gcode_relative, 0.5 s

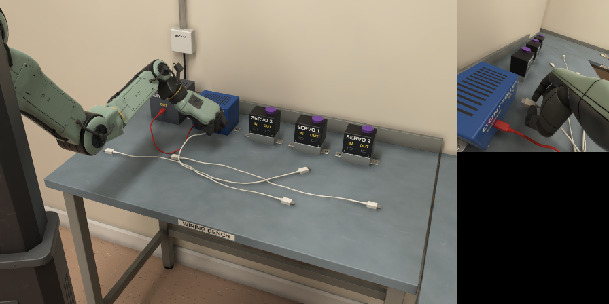R 597 -464 47, 29 -20 -94, -53 -85 1, 4, tips 22 39 129, 24 70 131, 8 54 76, -14 51 67. Base. Camera -805 -337 861, 84 -11 -54, -13 -99 0

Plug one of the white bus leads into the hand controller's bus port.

G91 G1 X12.0 Y-4.8 Z-4.6 A0.0 B0.1 C-2.8 S0.0
